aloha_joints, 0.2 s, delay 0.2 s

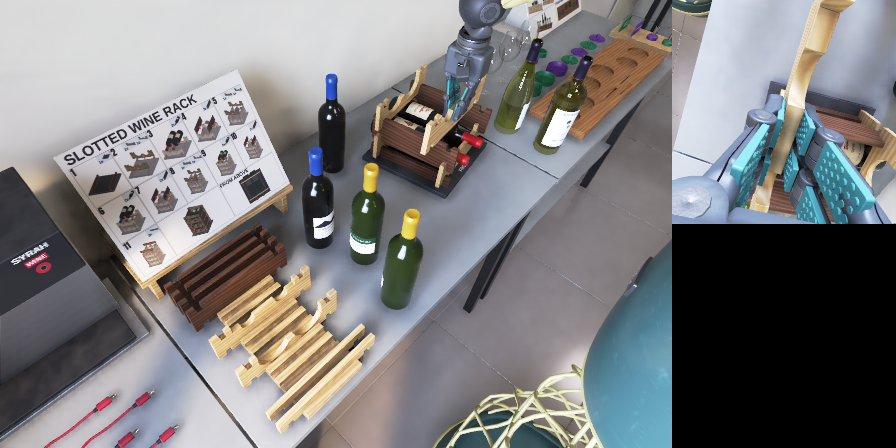R joints 134 49 33 118 -73 -60 -45, 647 -302 1109, 0 0 -100, 100 9 0, 12. Torso joints 796. Base. Camera 276 491 1708, 43 -46 -77, -73 -68 0
[2.338, 0.859, 0.573, 2.052, -1.273, -1.052, -0.793, 0.10, 0.796, 0.000, 0.000, 0.000]

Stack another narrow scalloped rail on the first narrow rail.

[2.343, 0.975, 0.508, 1.951, -1.304, -1.087, -0.998, 0.00, 0.796, 0.000, 0.000, 0.000]
